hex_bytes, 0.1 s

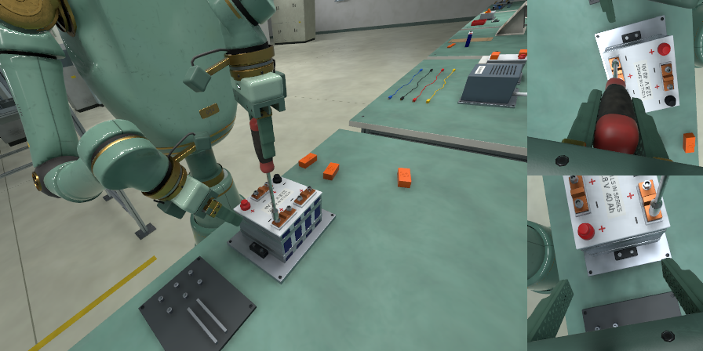R -137 305 346, 34 86 37, 73 0 -68, 94. L -28 190 365, -1 100 0, -35 0 94, 29. Base. Camera 504, -9 57 82, 99 15 0

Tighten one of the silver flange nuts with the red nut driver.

80080080080080080024D7F181180580C80F70FD1B800800800
